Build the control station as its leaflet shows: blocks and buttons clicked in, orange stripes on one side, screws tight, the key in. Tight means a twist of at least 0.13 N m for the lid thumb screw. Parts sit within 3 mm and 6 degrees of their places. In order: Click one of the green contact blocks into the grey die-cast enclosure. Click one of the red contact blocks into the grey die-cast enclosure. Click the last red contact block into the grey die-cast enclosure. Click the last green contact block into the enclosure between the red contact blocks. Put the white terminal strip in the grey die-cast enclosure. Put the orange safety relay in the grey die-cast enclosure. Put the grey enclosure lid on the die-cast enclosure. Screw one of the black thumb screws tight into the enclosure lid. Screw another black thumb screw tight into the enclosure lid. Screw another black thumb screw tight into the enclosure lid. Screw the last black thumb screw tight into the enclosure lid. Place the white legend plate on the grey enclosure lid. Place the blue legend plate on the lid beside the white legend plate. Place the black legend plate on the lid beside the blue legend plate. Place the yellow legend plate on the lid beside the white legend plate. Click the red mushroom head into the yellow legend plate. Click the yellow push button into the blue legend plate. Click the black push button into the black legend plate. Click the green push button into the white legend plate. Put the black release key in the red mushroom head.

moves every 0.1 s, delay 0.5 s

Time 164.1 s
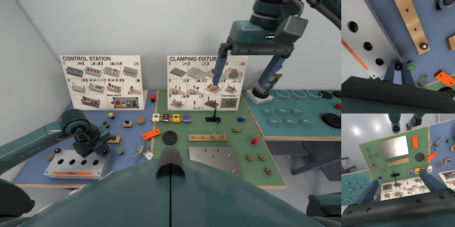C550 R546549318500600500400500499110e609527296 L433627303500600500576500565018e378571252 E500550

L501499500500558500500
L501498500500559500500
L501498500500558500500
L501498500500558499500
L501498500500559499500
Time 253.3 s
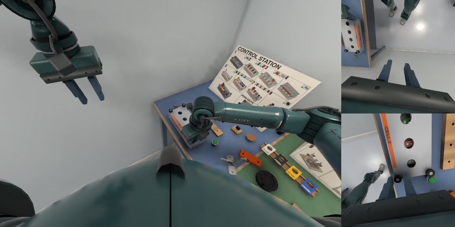C550 R526625317499600502580500561027e599565297 L448560314500600500406500465034e393486267 E500550

R500500500500443499500
R500500500500442499500
R500499501501442499500
R500499501501442499500e498486505
R499500500500443499500
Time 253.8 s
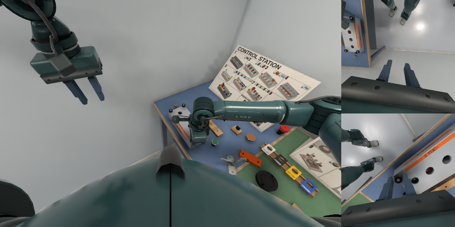C550 R526626317498600502495498600027e599558299 L448560314500600500406500465034e393486267 E500550

R500500500501442499500
R500500500501442499500
R500500500501442499500
R500500500500446499500
R500500500500467499500
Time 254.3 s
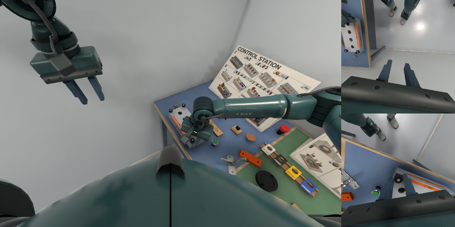C550 R526626316498600502405498532027e598553302 L448560315500600500406500465034e393486267 E500550

R500500501500488500500
hold
hold
R500500499500524500473
R500500499500548500500
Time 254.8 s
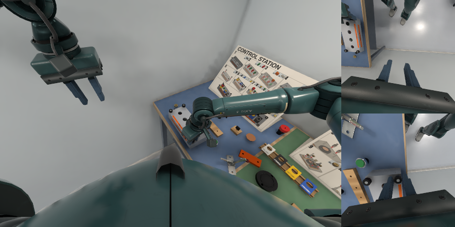C550 R526626316499600501426500433027e597548304 L448560314500600500406500465034e393486267 E500550

R500500500499558501500
R500500500499558502500e503507497
R500500500499558501500
R500500500499557501500
R500500500499558502500
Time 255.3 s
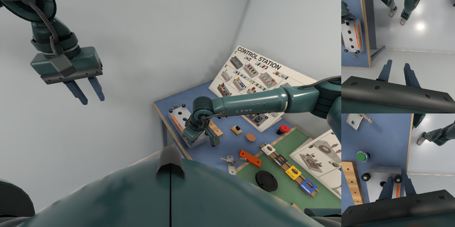C550 R526626316499600501424500435023e597548304 L448560314500600500406500465034e393486267 E500550

R500500500499558502500
R500500500500558502500
R501500500500558501500
R501500500500558501500
R501500499500558501500
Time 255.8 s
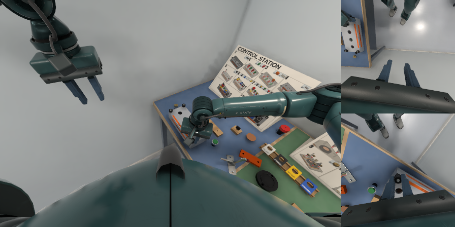C550 R526625316499600501407499536017e598552302 L448560314500600500406500465034e393486267 E500550

R502500499499558502500
R502500499499558502500
R502500499499557501500e501509495
R502500499499558500500
R501500499499558501500
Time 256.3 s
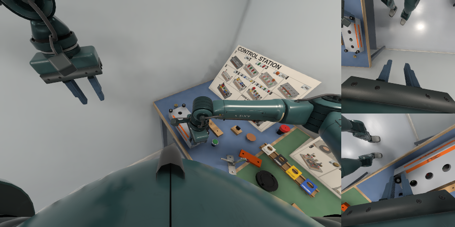C550 R525625317499600502489498599017e599559299 L448560314500600500406500465034e393486266 E500550

R501500499498558501500
R501500499498558501500
R501500499499558501500
R501500499499557501500
R501500499499558502500
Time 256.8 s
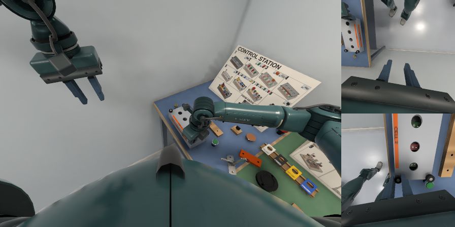C550 R526626318499600503583500556017e600565297 L448560314500600500406500465034e393486266 E500550

R500500499499558502500e499511493
R500500499499555501500
R500500499500534501500
hold
hold
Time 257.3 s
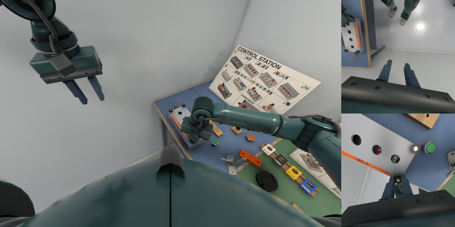C550 R527626317500600502588501453017e598572293 L448560314500600500406500465034e393486266 E500550

hold
R500500499500476500514
R500500499500451500509
R500500499501442499500
R499500500501442499500
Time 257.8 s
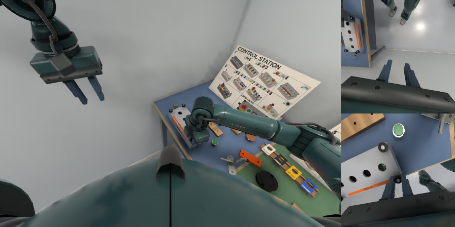C550 R527626317499600502534502406017e597577290 L448560314500600500406500465034e393486266 E500550

R499500500501442499500
R500500501501442500500
R500499500501443500500
R500499500501443499500
R500500500501442499500
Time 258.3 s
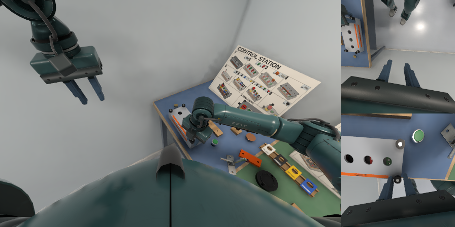C550 R527626317499600502579502439026e598573293 L448560314500600500406500465034e393486267 E500550

R501500500500442499500
R501500501501442499500e500484507
R500500500501442499500
R500500500501442499500
R500500499500442499500
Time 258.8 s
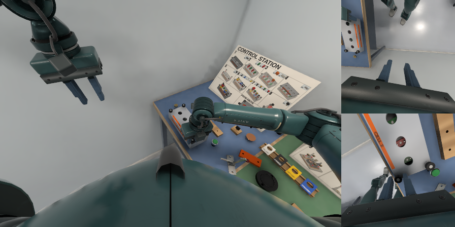C550 R526626317499600502591500541026e599566296 L448560314500600500406500465034e393486267 E500550

R500500500500442499500
R500500500501442499500
R500500500501442499500
R500500500501443499500
R500499501501443499500
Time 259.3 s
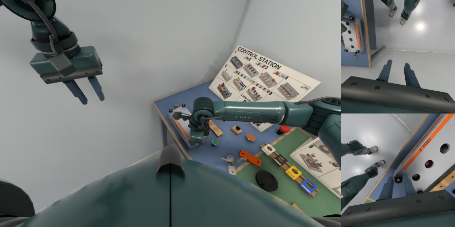C550 R526626317498600502506498600026e599559299 L448560314500600500406500465034e393486267 E500550

R500500500500442499500
R500500500500442499500
R500500500501443499500e498488504
R500500500501442499500
R500500500501446499500
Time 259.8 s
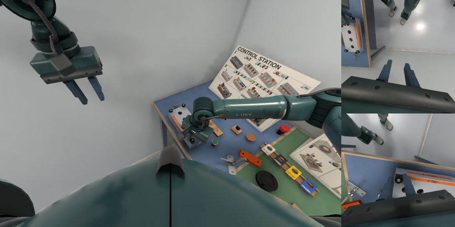C550 R526626316498600502415498552026e599554301 L448560314500600500406500465034e393486267 E500550

R501500500500466499500
R501500500500488500500
hold
R500500500500500500500
hold
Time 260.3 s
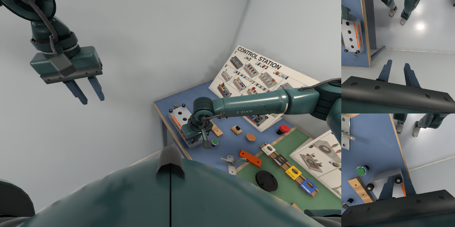C550 R526626316499600502414500450026e598548303 L448560314500600500406500465034e393486267 E500550

R500500500500504500473
R500500500500524500500
R500500500499546501500
R500500501499556501500
R501500501499557501500
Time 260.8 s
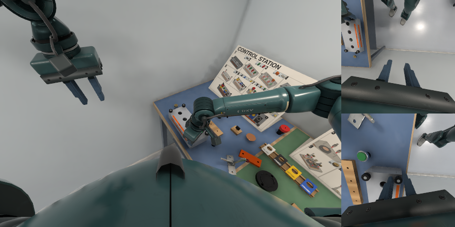C550 R527626316498600501433500426026e597547304 L448560314500600500406500465034e393486267 E500550

R501500501499558501500e502507497
R501500501499559501500
R501500501500558501500
R502500501500558501500
R502500501500558502500
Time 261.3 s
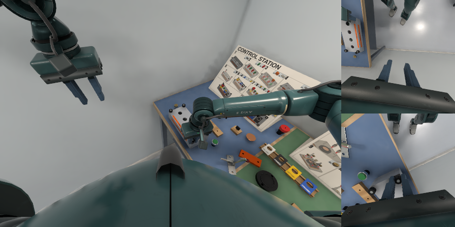C550 R526626316499600501401499483018e598550303 L448560314500600500406500465034e393486267 E500550

R502500501500558502500
R502500500499558501500
R502500500499558501500
R502500499499558500500e501509496
R502500499499558500500
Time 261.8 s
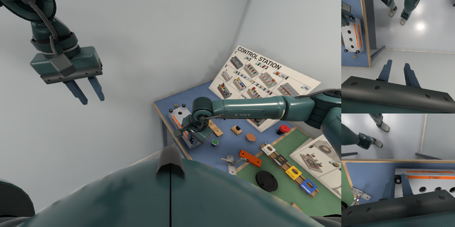C550 R525626316499600501439498579018e599555301 L448560314500600500406500465034e393486267 E500550

R502500499499558501500
R502500498498558501500
R502501498498558501500
R502501498498558501500
R501500498498557501500
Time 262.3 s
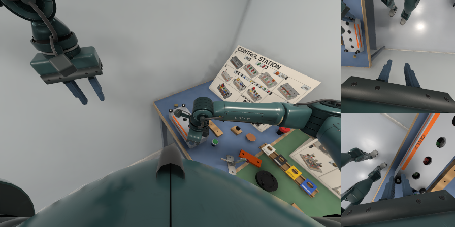C550 R525626317498600503541498591018e599561298 L448560314500600500406500465034e393486267 E500550

R500501498498557501500e499511495
R500501498499558502500
R500501498499557502500
R499501498499557502500
R499501498499554502500
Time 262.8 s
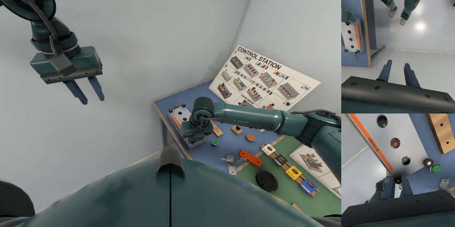C550 R526626318499600503599501517018e599568295 L448560314500600500406500465034e393486266 E500550

R499501498499534501500
hold
hold
hold
R499501499500476500515
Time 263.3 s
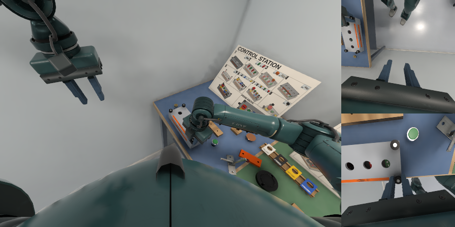C550 R527626317500600502553502415018e598575292 L448560314500600500406500465034e393486266 E500550

R499501499500452500509
R499500500500442500500
R499500500501441499500
R500500500501442499500
R500499500501443499500
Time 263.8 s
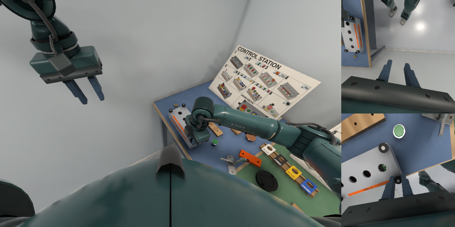C550 R527626317500600502535502406018e597577290 L448560314500600500406500465034e393486266 E500550

R500499500501443499500e502483508
R500500500500442499500
R501500500500442499500
R500500500501442499500
R500500500501442499500
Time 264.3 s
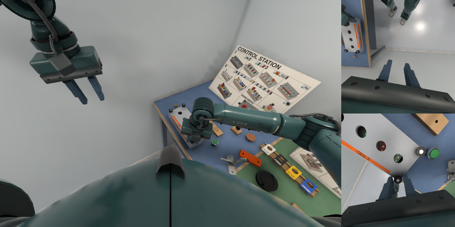C550 R526626317499600502599501489027e599570294 L448560314500600500406500465034e393486267 E500550

R500500500500442499500
R500500500500443499500
R500499500501442500500
R500499500501442500500
R501500500501442499500
